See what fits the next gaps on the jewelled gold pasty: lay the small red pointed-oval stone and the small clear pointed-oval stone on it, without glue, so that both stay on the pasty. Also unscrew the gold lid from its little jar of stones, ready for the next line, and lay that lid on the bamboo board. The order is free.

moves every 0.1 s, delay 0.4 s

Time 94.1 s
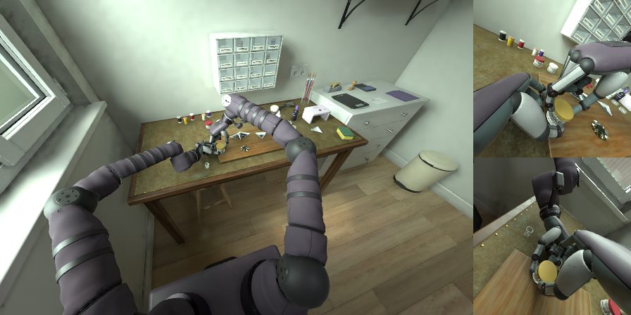C545 R479645414499600501408500460025t516511640i516566641m507537566r491536557l477535552e553596351 L478651415583542536540499408023t512488640i516439641m507462565r490463557l477464551e393599301

hold
R501498499t499516498i501485495
R502497500500501499500t499506500i500494499
R502494500500507499500t500499500i500501500
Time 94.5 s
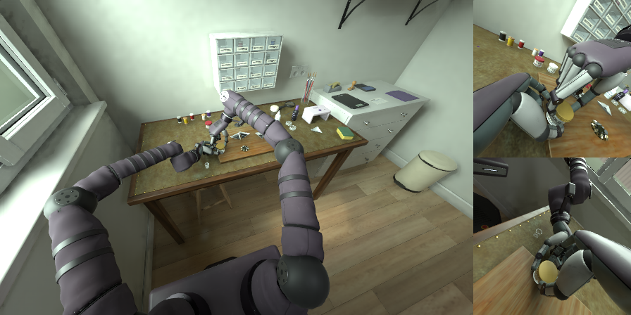C545 R479645413499600500413499450025t516511640i516566641m507537566r491536557l477535552e548598352 L478651415583542536540499408023t511488640i516439641m507462565r490463557l477464551e393599301

R501492500500517499500t500497500i500502500
R501492500500533500500t500495500i501504500
R501494500500548500500t500495500i500508499m500498506r500498505l501498504e551471481
R501496499500559501500t499500500i499507499m500499507r500496508l501498505e552458473
R500499498500563501500i499504500m500500509r501496508l500498506e539447467
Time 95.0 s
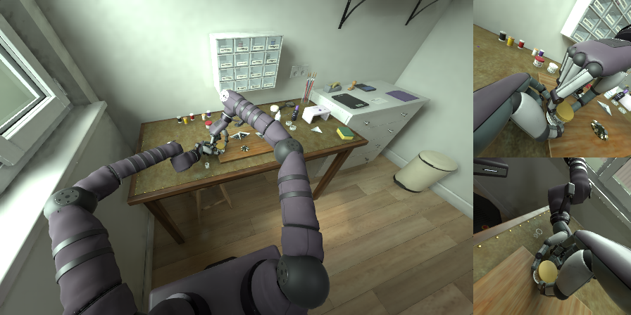C545 R479644414500600500412500453028t516510640i516568641m507537566r491536557l477535552e550597351 L478651415583542536540499408022t511488640i517439641m507462565r490463557l477464551e393599301

R500500497500562501500i499500500m500500508r500499507l500499506
R499501497501559502500t500501500i500499500m500499506r500500505l500499505
R500500498501555502500
R500499498501552502500m500500502e471444465
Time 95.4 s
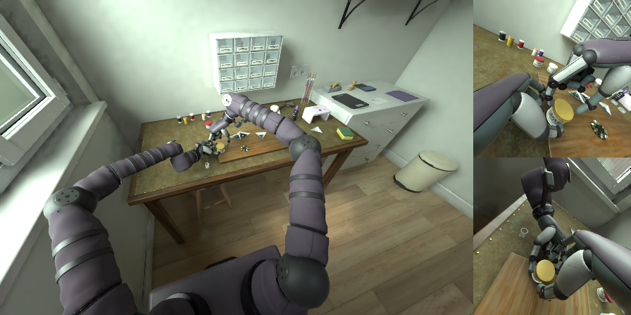C545 R480642414502600500400502501034t515506640i515576640m507536572r491533564l478533557e564585344 L478651415584542536540499408022t511488640i517439641m507462565r490463557l477464551e393599301

R501498498501551501500
R501497499501550501500e465466476
R500497499502550501500
R500497500502552500500
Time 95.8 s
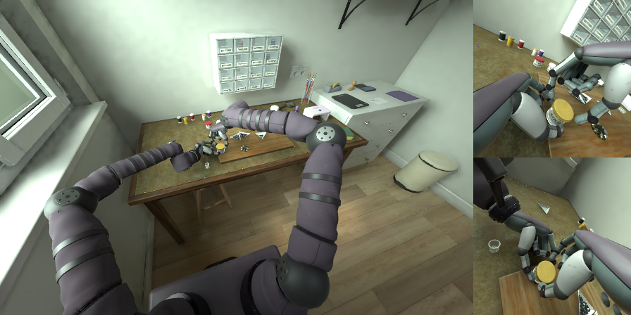C545 R479643414501600499421502561032t515508640i515576640m507535579r491532570l478532562e561565333 L478651415584542536540499408022t511488640i517439641m507462565r490463557l477464551e393600301

R500498500502557500500
R500498500502562499500
R500498500502565499500e454510511
R500499499501561499500
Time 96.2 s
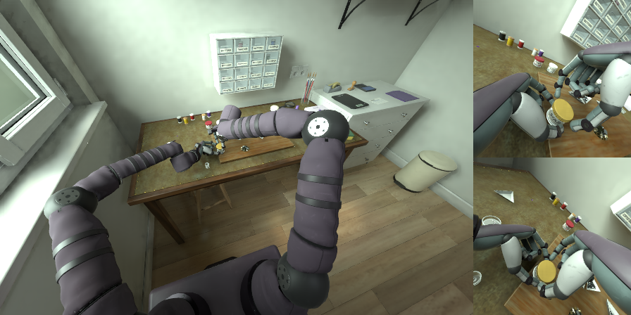C546 R479637411500600498464502593032t515508640i515576640m507535580r491532570l478532562e549549323 L477645412584542535539499408022t511488640i517439641m507462565r490463557l477464551e392593298

R500502498501550499500
R500504498500536499500
R500506498500521498500
R501506499
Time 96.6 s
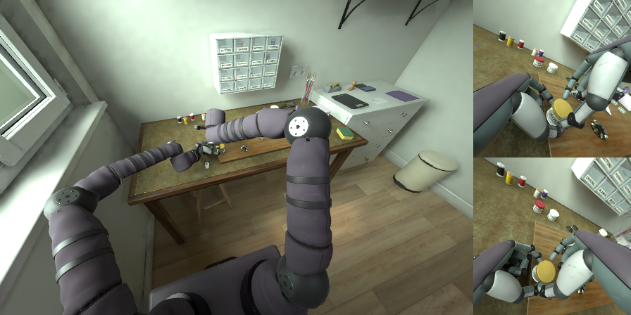C545 R480643414499600500528501596032t515508640i515576640m507535580r491532570l478532562e538557328 L478651415584542536540499408022t511488640i517439641m507462565r490463557l477464551e393599301

hold
R500502499
R500501499500500500500
R500500499
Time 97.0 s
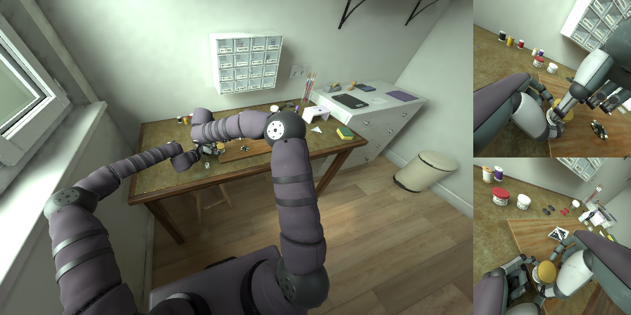C546 R479638411499600500563500578032t515508640i515576640m507535580r491532570l478532562e529554327 L477645412584542535539499408022t511488640i517439641m507462565r490463557l477464551e392593298

hold
hold
R501498500t500504500i500495500
R502498501 Lt498481497i501519493
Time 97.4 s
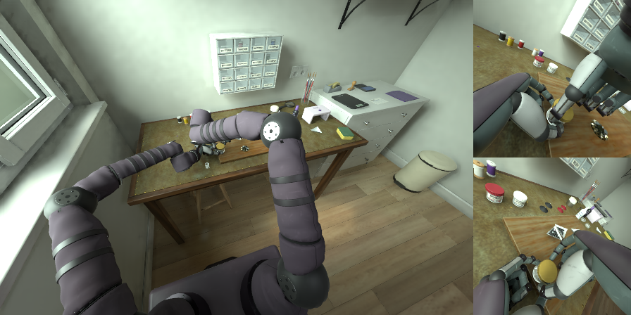C546 R479639411500600500565500576032t515508640i515576640m507535580r491532570l478532562e528554327 L477645412584542535539499408022t511488640i517439641m507462565r490463557l477464551e392593298

Ri500495500 Lt498482497
Rt500497500i500495500 Li501518494
Ri500495500
Ri500495500 Lt499483497
Rt500503500i500498500
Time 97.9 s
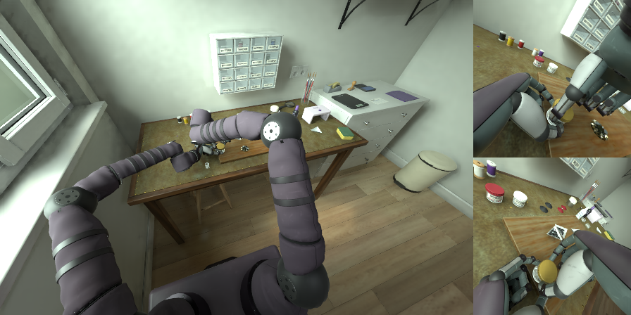C546 R479639411500600500564500576028t515510640i515571640m507535580r491532570l478532562e529554327 L477645412584542535539499408023t511488640i516439641m507462565r490463557l477464551e392593298

Rt500509499i500494498m500500497r500500498l500500498
Rt500514498i501489496m500500496r500500496l500500497
Ri501488496m500500496
Rt501514499i502486496m500500496r500501496l500501497
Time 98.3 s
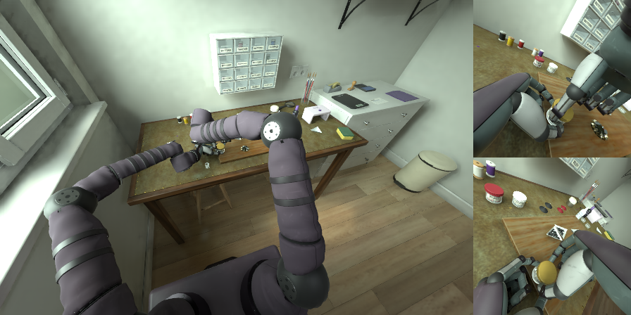C546 R480639412500600500565500576028t515507640i515567641m507535580r491532570l478532562e529554327 L477645412584542535539499408023t511488640i516439642m507462565r490463557l477464551e392593298

Rt501513499m500500496r500501496l500501497
R500499500500498500500m500500496l500501497
R500499500500489500500m500500496r500501497l500501497
R500499500500476500500m500500496r500501497l500501497
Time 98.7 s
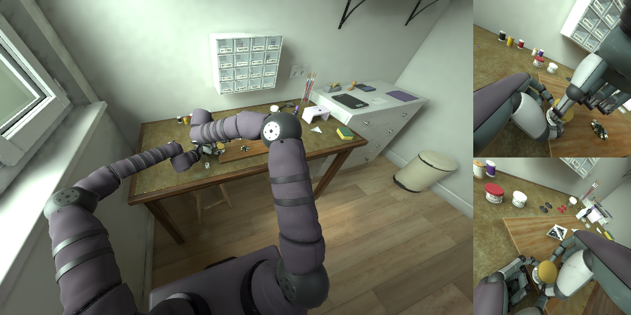C546 R479639411500600500564500576025t515511639i515566640m507535575r491533565l478532559e529554327 L477645412584542535539499408023t511488640i516439642m507462565r490463557l477464551e392593298

R500498500500459500500
R499498500500446500500m500501497r500501497l500501498
R499498499500438501500e546490491
R499498498500435501500
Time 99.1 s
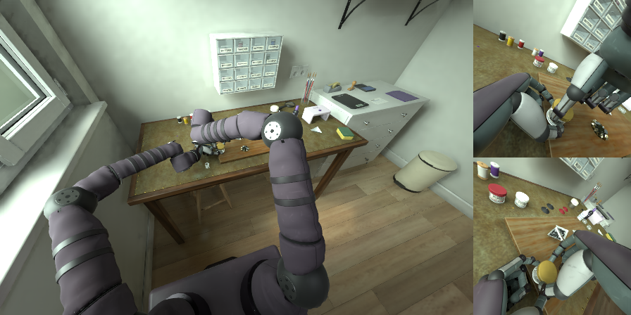C546 R479639412500600500557500582025t516510640i516566640m507536570r491534561l477534555e531553327 L477645412584542535539499408023t511488640i516439642m507462565r490463557l477464551e392593298

R499498498500438501500m500501499r500502499l500501499e543503500
R499498498500443501500
R499498499501448501500e537520513
R499498499500451501500
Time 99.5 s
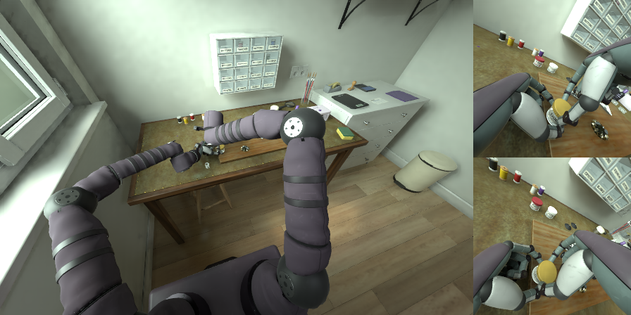C546 R479639412501600499500501600026t516510640i516566640m507537567r491535558l477535553e543550324 L477645412584542535539499408023t511488640i516439642m507462565r490463557l477464551e392593298

R499498499500452501500
R500498498500452501500
R500498498500449502500e529558534
R500498498500446501500
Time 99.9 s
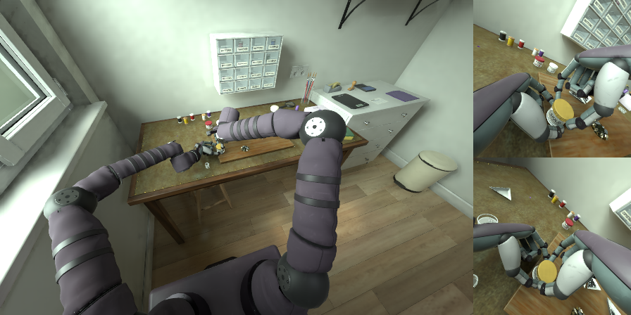C546 R478639411501600500443501582026t516511640i515566640m507537566r491537557l477536552e555554326 L477645412584542535539499408023t511489640i516439642m507462565r490463557l477464551e391593298

R501498498499441501500
R501498498499437501500
R501498497499433501500
R501499497499434501500
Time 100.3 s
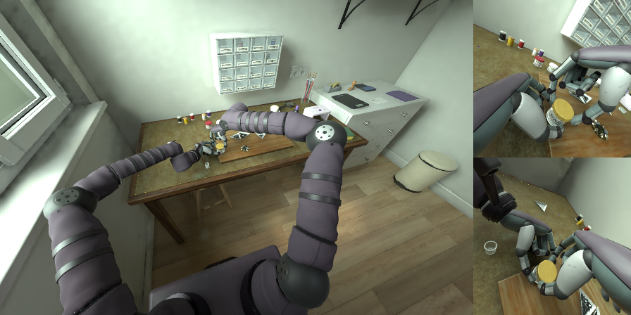C546 R478638411501600500409501542026t516510640i515566640m507537566r491537557l477536552e564569335 L477645412584542535539499408023t511489640i516439642m507462565r490463557l477464551e391593298

R501501496499450500500 Lt504483498i500517494
R500502496499470500500
hold
hold
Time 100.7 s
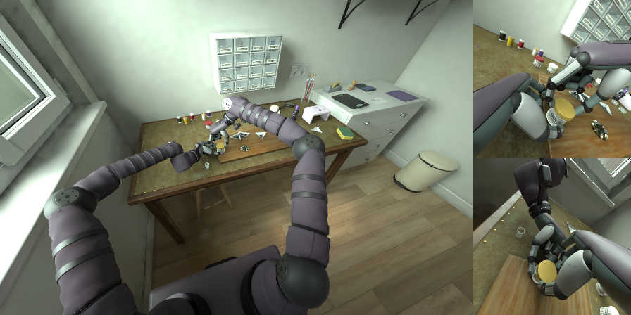C545 R479644414500600501403500474026t516511640i516566640m507537566r491537557l477536552e557593349 L478651415583542536540499408023t511489640i516439642m507462565r490463557l477464551e393599301

hold
hold
hold
hold
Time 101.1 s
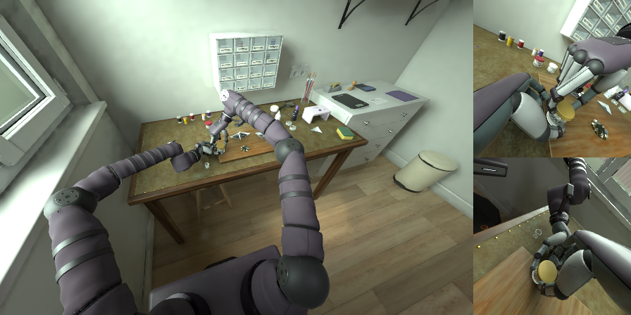C546 R478638410499600500413500451026t515511640i516566640m507537566r491537557l477536552e547591348 L477645412584542535539500408023t514489640i514439641m507462565r490463557l477464551e391593298

hold
R500497499
R500495499
R500493499
R500492499
